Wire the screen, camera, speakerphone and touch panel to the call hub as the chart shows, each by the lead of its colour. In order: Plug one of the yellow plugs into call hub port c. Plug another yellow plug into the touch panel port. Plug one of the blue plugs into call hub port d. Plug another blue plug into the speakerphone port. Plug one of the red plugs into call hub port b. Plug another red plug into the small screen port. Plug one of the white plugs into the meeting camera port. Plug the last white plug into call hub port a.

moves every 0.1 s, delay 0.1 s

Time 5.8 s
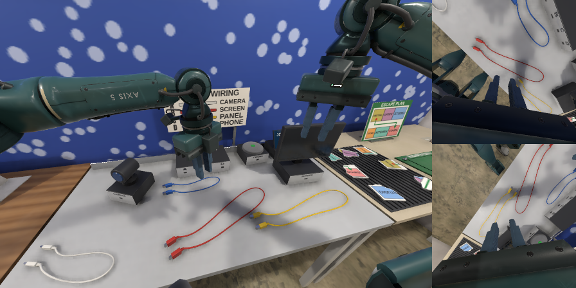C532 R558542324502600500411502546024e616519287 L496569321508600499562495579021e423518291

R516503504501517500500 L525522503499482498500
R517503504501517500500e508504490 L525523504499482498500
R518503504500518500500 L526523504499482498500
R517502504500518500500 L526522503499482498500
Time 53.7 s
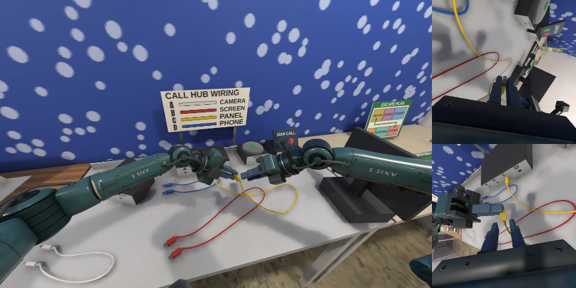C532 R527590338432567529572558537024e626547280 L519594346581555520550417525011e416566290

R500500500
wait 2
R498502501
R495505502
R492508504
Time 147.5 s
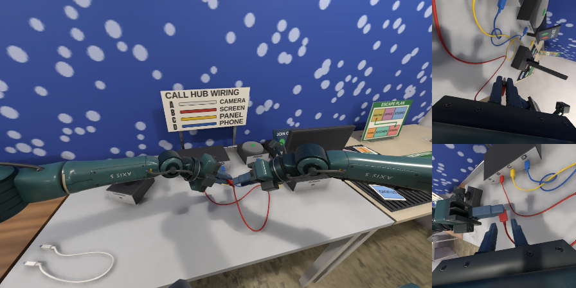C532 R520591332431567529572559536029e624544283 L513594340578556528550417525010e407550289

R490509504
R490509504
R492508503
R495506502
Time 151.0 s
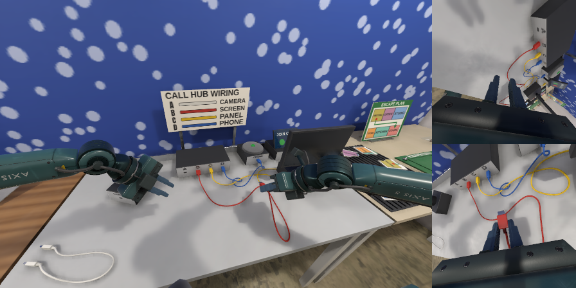C532 R548601334455578543589535530018e631545267 L463593328548583529546448572021e381534264

R557509499504507486500 L459507490489487507500
R556508499504507487500 L460506491489487507500
R556508501504506488500 L461506491489488508500
R554511506503505490500e501501475 L461507491489488508500
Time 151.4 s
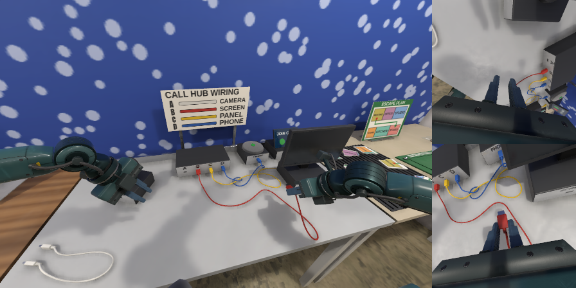C532 R572604333475582551596515523018e634545251 L446594324534591523536465587021e377531258

R551516510502504492500 L461507490489488508500
R547520516502503494500 L460506489489487508500e496496491
R542522520e500500505 L461505488489487507500
R535521521 L465505490490489506500
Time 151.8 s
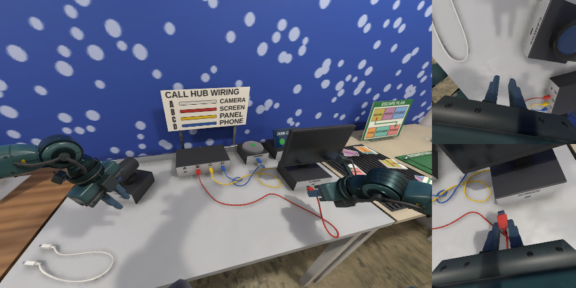C532 R593610337488583555598503518018e634545244 L429597320520597512522483596021e375530254

R529518519 L471505491491491506500e499498497
R522513514 L478502494494493505500
R515509509 L486502496496496503500
R507505504 L493501498498498501500
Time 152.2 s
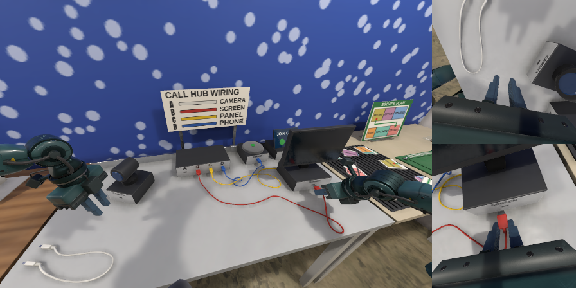C532 R606618345488583555598502518018e634545249 L417599316511599502509497600021e374529251

hold
L500500500
hold
hold
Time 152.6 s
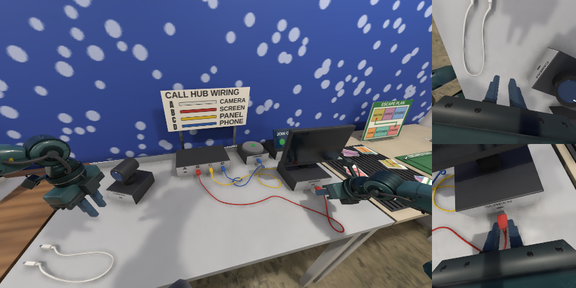C532 R608619346489583555598502517018e634545250 L415600316510600501507498600021e374530251

R500501501
R499502501
R499502502
R499501502
R499501502
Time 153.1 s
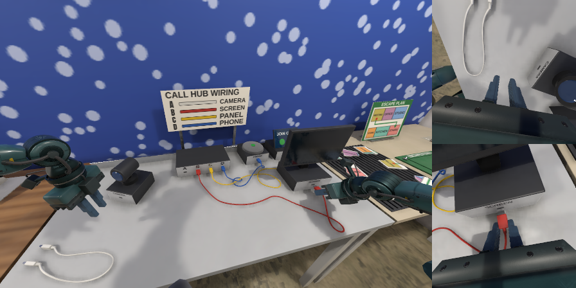C532 R608620347489583555598502517018e634545251 L415600316510600501507498600021e374530251

hold
R500501501
R500501502
hold
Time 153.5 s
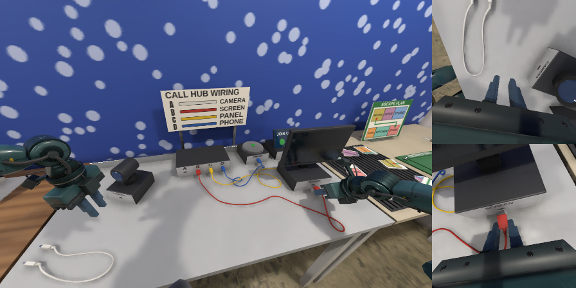C532 R607620347489583555598502517018e634545252 L415600316510600501507498600021e374530251

R499500502
R500500503
R500500503
R500500503
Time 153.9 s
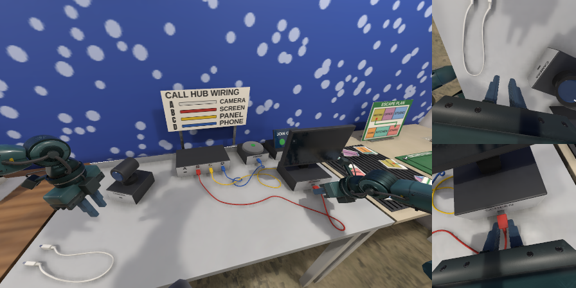C532 R607620348489582555598502517019e634545253 L415600316510600501507498600021e374530251

R500500503
R499500503 L500500500
R499501503
R499501503
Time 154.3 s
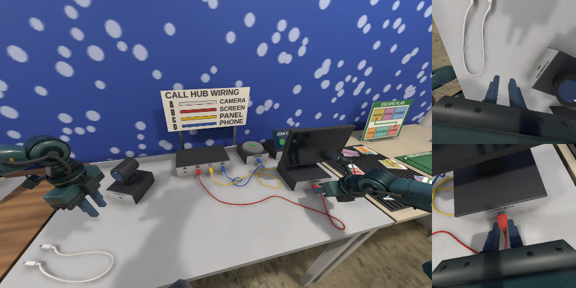C532 R607620349489583555598502517018e634545254 L415600316510600501507498600021e374530251

R499501504
R499500505
R499501505
R499501506
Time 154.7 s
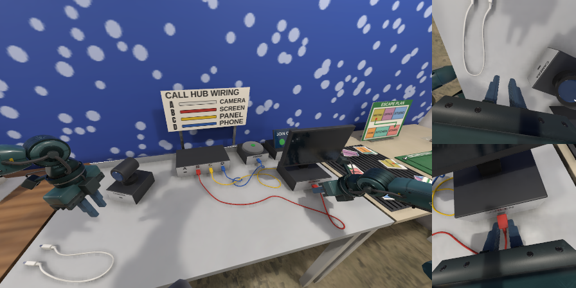C532 R607620350489583555598502517018e634545254 L415599316510600501507498600021e374530251

R499501506
R499501506
hold
hold
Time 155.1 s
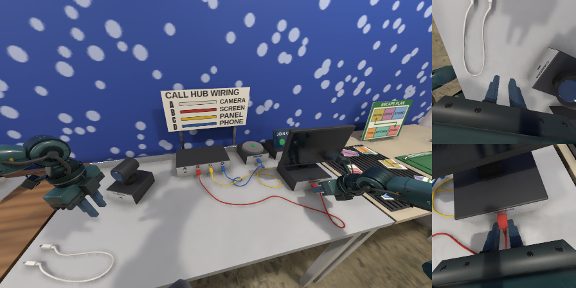C532 R607620350489583555598502517018e634545255 L415599316510600501507498600021e374530251

hold
R499501503
R499501502
R499501500
R500501499
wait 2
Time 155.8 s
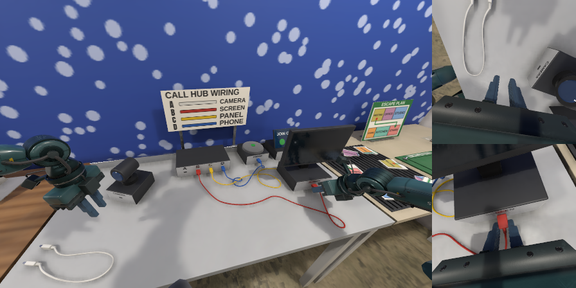C532 R607620350489582556598502517018e634545254 L415600316510600501507498600021e374530251

hold
hold
hold
R500501498
hold
hold
R500500500500500500500
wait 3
R500500500500500500514
R500500500500500500511
hold
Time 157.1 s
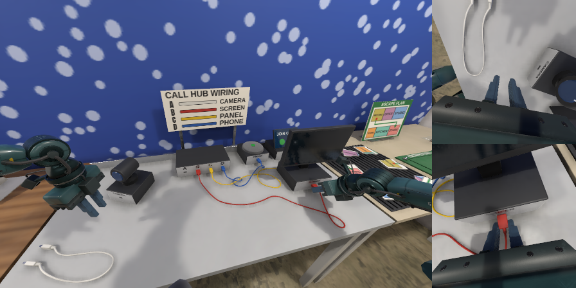C532 R607620350489582556598502517018e634545254 L415600316510600501507498600021e374530251

hold
hold
hold
R500492493499500500500
R500482485
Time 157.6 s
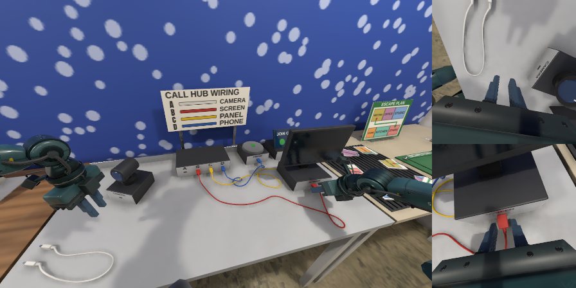C532 R607620350489582556598502517029e634545254 L415600316510600501507498600021e374530251

R497471477
R491465474499499502500
R477467477498498504500
R462473482498497506500
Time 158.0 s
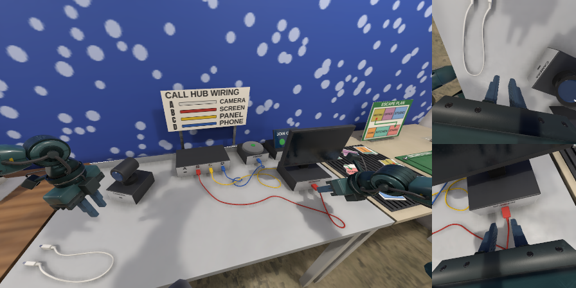C532 R605610342488583555598503518029e634544244 L415600316510600501507498600021e374530251

R452480488498497508500
R449484491498497508500e500504510
R448485492497497508500
R449484492497497508500
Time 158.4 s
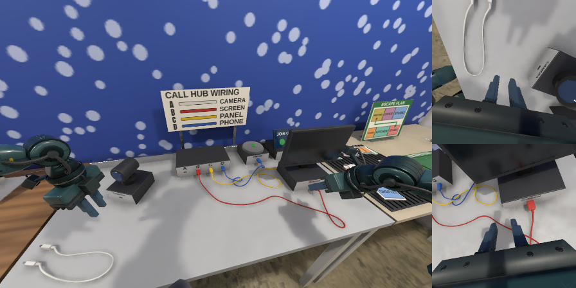C532 R587600336478582552597513521029e634544243 L415599316510600501507498600021e374530251

R449484492497497508500
R449484491498496508496
R448484491498496508500
R448483492498497509500
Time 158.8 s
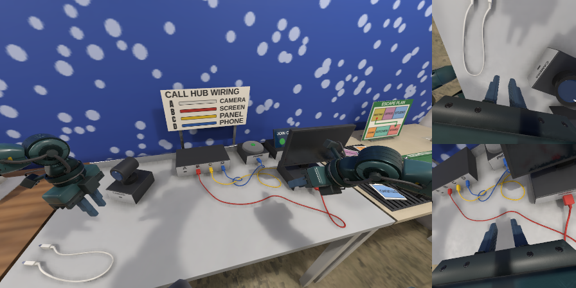C532 R566593332466581548594524525028e634544252 L415599316510600501507498600021e374529251

R448483493498497509500
R449484492497497508500
R450484491497497508500e488494538
R450483491498497508500
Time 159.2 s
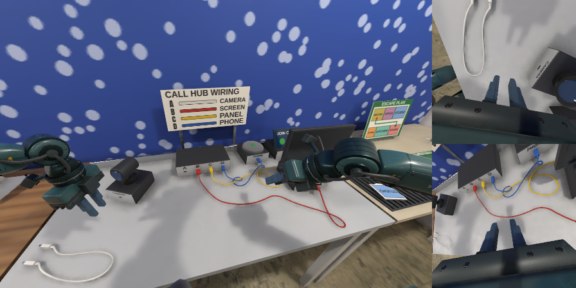C532 R544586329455578543589536528025e631544266 L415599316510600501507498600021e374529251

R450482491498496508500e483491539 Le501498501
R451483491498496508500
R451483491498497508500
R451484490498497508500
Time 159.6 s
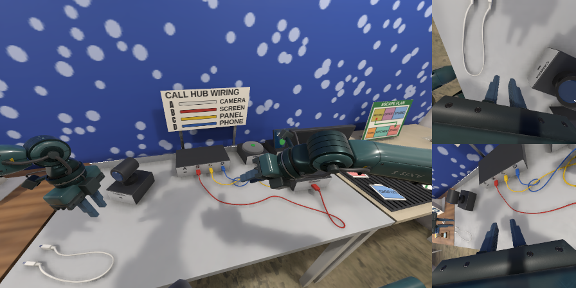C532 R523579325444574538583547531025e624541283 L415600316510600501507498600021e374529251

R455486491498497507500
R462488492498498506500e475493528
R472491495499498505500
R482493497
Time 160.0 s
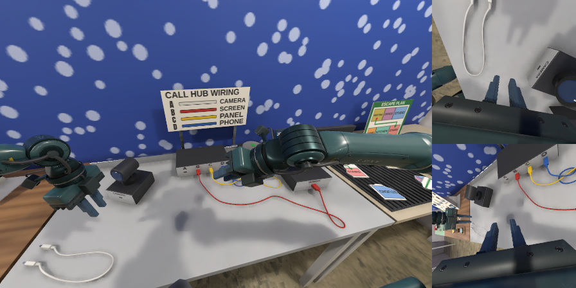C532 R504573321436569534577556532025e612539298 L415599316510600501507498600021e374529251

R491497498500499502500
hold
R500500500
hold
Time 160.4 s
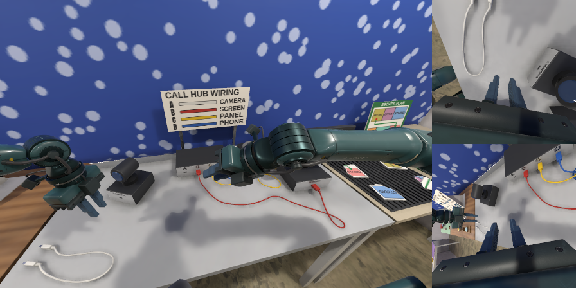C532 R499572321433567533574559533025e609538301 L415600316510600501507498600021e374529251

hold
B500503500
B499509500
B498515500
B497521500
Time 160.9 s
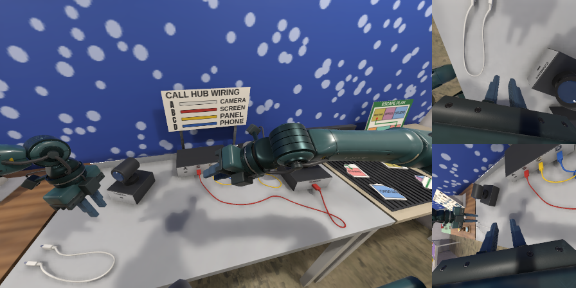C532 R499572321433567533574559533025e609538301 L415600315510600501507498600021e374529251

B497526500
B497530501
B497533501
B496535500
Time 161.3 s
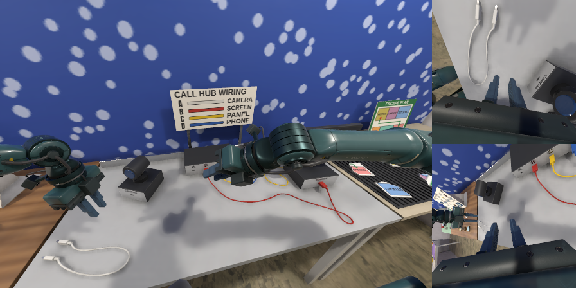C532 R499572321433567533574559533025e609538301 L415600316510600501507498600021e374529251

B496536500
B495536500
B496535500
B496533500
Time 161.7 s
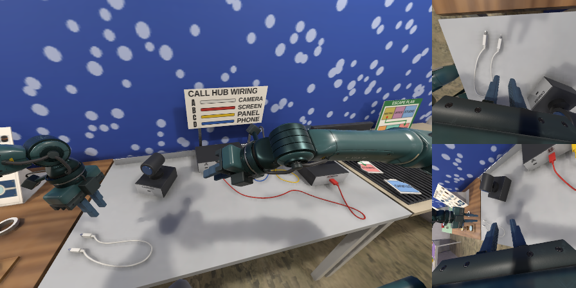C532 R499572321433567533574559533025e609538301 L415600316510600501507498600021e374529251

B497529501
B497525501
B498519500
B498514500
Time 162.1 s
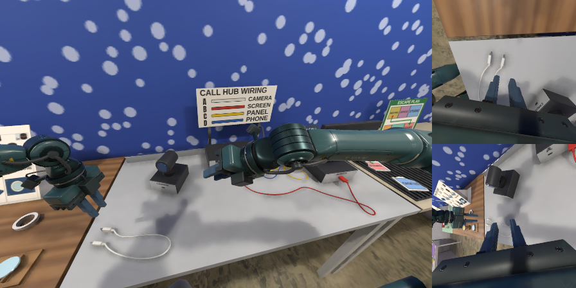C532 R499572321433567533574558533025e609538301 L415600316510600501507498600021e375529251

B499508500
hold
hold
hold
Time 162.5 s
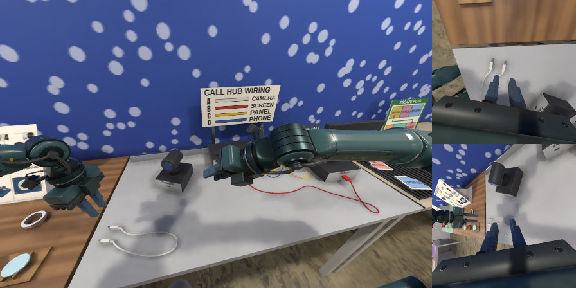C532 R499572321433567533574558533025e609538301 L415600316510600501507498600021e375529251

hold
hold
L499507500
L499515500
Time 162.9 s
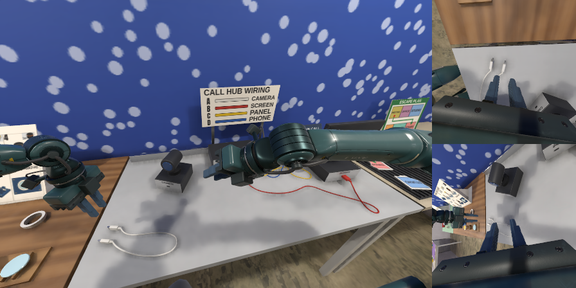C532 R499572321433567533574559533025e609538301 L415600316510600501507498600021e374529251

L498525500
L499530500
L499530500500499501500
L499525500
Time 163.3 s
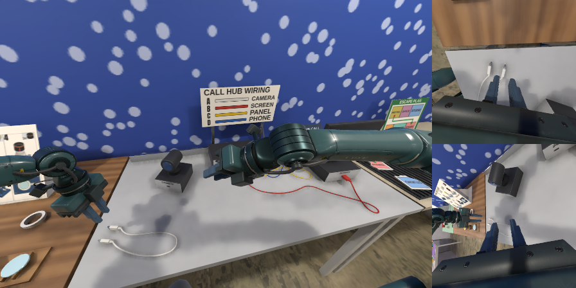C532 R499572321433567533574559533025e609538301 L414609316510600501507498600021e374533253

L499519500
L499513500
L499507500
hold
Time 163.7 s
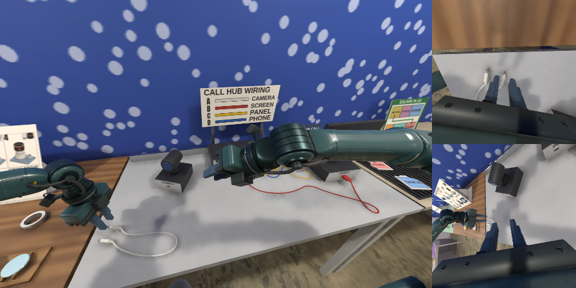C532 R499572321433567533574559533025e609538301 L414618316509600501506499600021e375536255

hold
hold
L501502500
L501505500
L501509500
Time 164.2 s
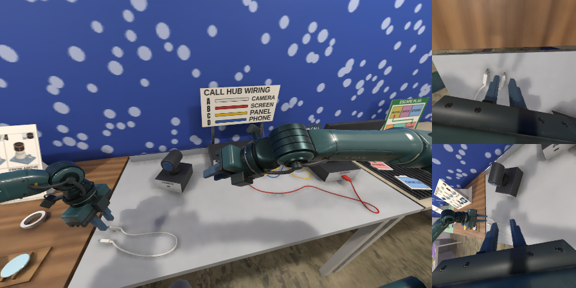C532 R499572321433567533574559533025e609538301 L414618316509600501506498600021e375536255

L500511500
L500510500e502501504
L500509500
L500506500
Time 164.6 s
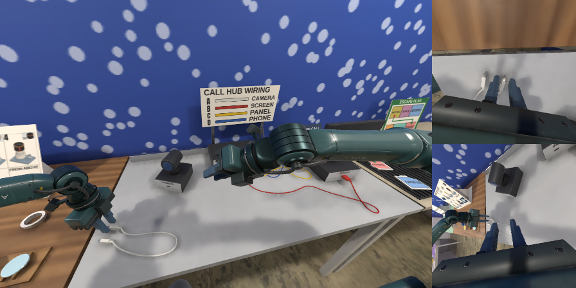C532 R499572321433567533574559533025e609538301 L414622316509600501506499600021e375537256

L500505500
hold
hold
hold
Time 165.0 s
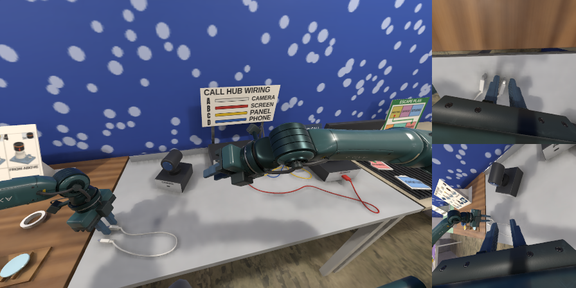C532 R499571321433567533574559533025e609538301 L414624316509600501506499600021e376538257

L500500500500500500479
hold
hold
hold
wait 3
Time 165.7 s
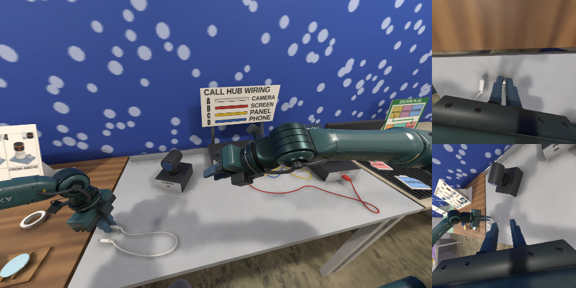C532 R499571321433567533574559533025e609538301 L414624316509600501506499600009e376538257

hold
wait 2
R497501500 L500489500
R495502499 L501477500
R492503498 L506468502503503498500
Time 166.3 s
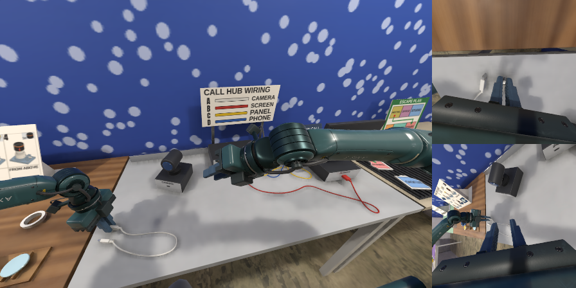C532 R498572321433567533574559533025e609538302 L414623316509600501506499600008e376537256

R489504498 L512465505505507496500
R487504498 L517471507508511494500
R488505499 L520480509510512493500
R488505499 L521486509510513492500e498498495
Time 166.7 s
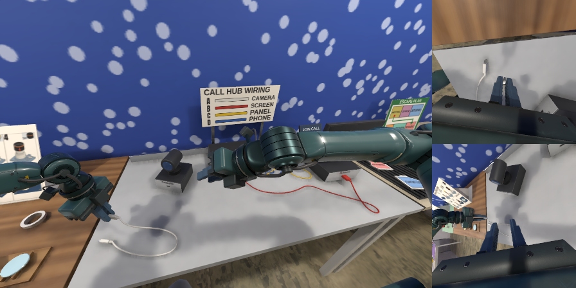C532 R494573320433567533574559533025e604539305 L419610317514599507515491598008e374534252

R488505498 L522489509510513492500
R488505498 L523491509511513492500
R487505499 L523492508511513492500
R487505499 L522492507511513493500
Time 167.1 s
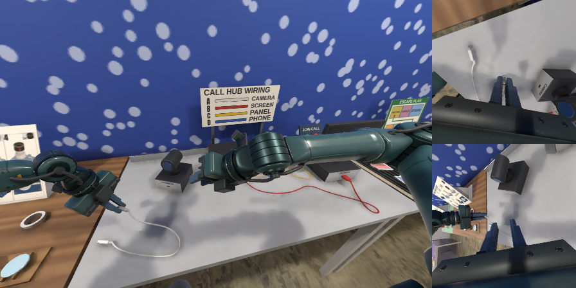C532 R489575319433567533574559533025e599540309 L428605321527595518531474591008e373534251

R488506499 L522492507510513493500
R488506500e487500507 L523492508510513492500
R488505500 L523492509511513492500
R489505501 L523492508511513492500
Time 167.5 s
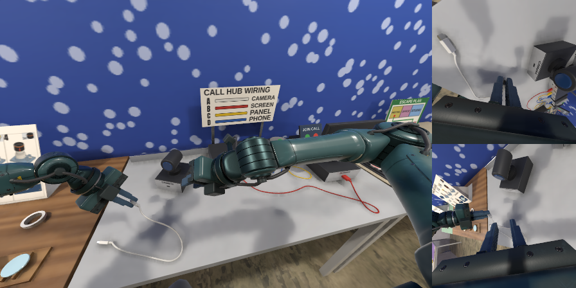C532 R483578319433567532574559533025e593541313 L437601324541588525544457579008e373537251

R489506502 L523491508510513492500e502504506
R489508503 L523491508510513492500
R490508504 L522491507511513493500
R491509503 L522493506511513493500
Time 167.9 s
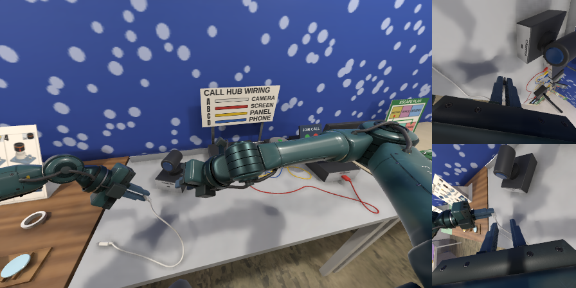C532 R479581320433567533574559533025e588542315 L447598327556578528552440561008e374540252

R491508504 L522492507511513492500
R491509504 L522491507510513492500
R492509504 L521491506510512493500
R493508503 L520492505509511493500
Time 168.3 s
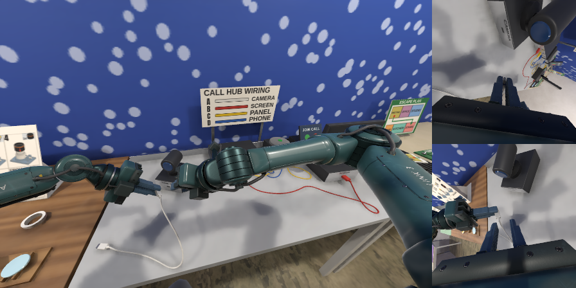C532 R475585321433567533574559533025e584545317 L456595330569567528554427541008e375545255

R493506503 L516494504508510494500
R495505502 L512495503506507496500
R497504501 L508497502504504497500
L504498501502502498500
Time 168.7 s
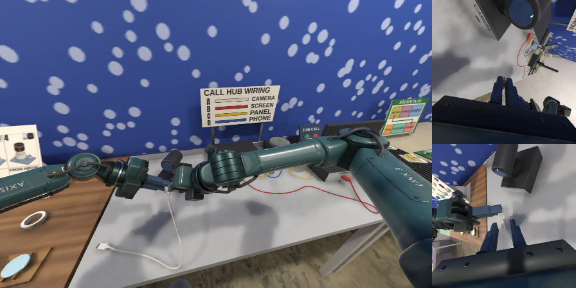C532 R472587323433567533574559533025e581547318 L463592331578558524553418524008e377550259

hold
hold
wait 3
R500499501
hold
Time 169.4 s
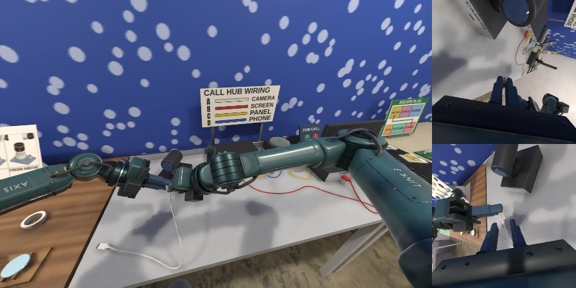C532 R472588323433567533574559533025e581547318 L464592332580556524552417522008e377551259

hold
hold
R498502501
R495504502
R491508504
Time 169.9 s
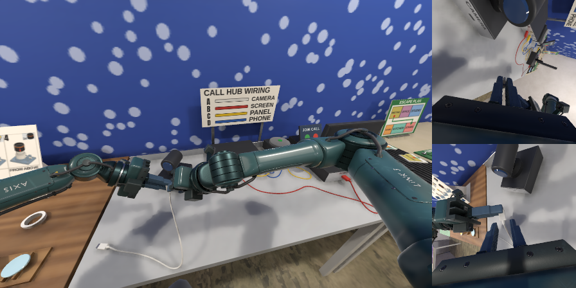C532 R471588323433567533574559533025e581547318 L464592332580556524552417522008e377551259

R489510505
R489509505
R491507504
R494506503
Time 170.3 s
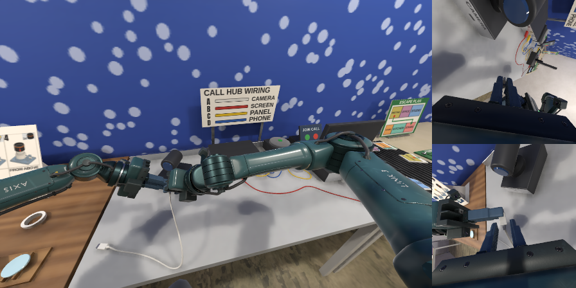C532 R467592325433567533574559533025e577550319 L464592332579556524552417522008e377551259

R496504502e496499501
R498502502
hold
hold
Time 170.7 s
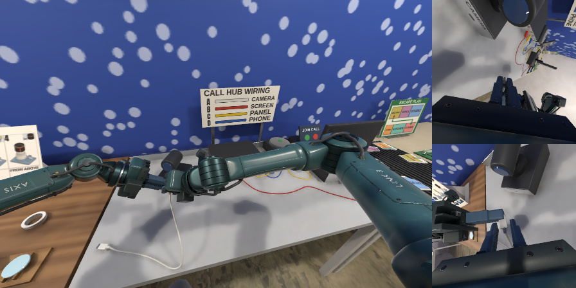C532 R465594326433567533574559533025e575550320 L464592332580556524552417522008e377551259

hold
R500500499500500500474
hold
hold
hold
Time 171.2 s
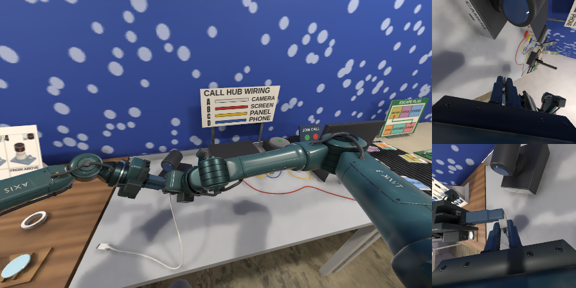C532 R465594326433567533574559533015e575551319 L464592332580556524552417522008e377551259

hold
hold
L500500500500500500515
L500500500500500500513
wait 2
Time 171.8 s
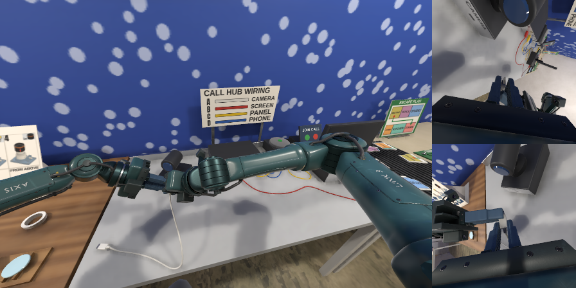C532 R465594326433567533574559533014e575551319 L464592332580556524552417522018e377551259

hold
hold
L492493497
L482487494
L468483492500500501500
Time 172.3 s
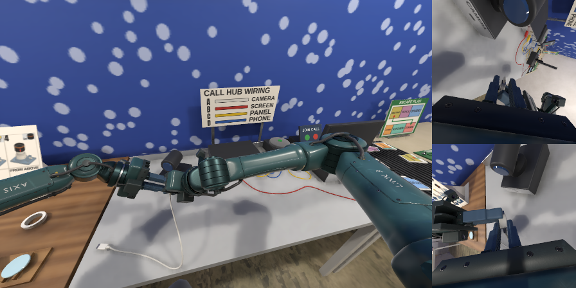C532 R465594326433567533574559533014e575551319 L463591331580556524552417522021e376551258

L457486491499499502500
L450493492498498503500e488492472
L449503494498497504500
L449510496497496505500
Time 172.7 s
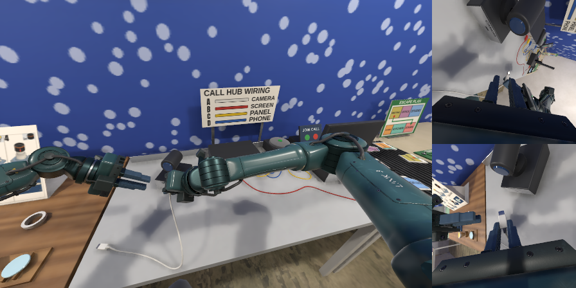C532 R465593326433567533574559533014e575550320 L446585328578558525553419524021e372548248

R499500501 L448514497497495505500
R498503502500503497500 L448515497497495505500
R495507502500506494500 L448515497497496505500
R492511503501509491500 L447514497497496505500
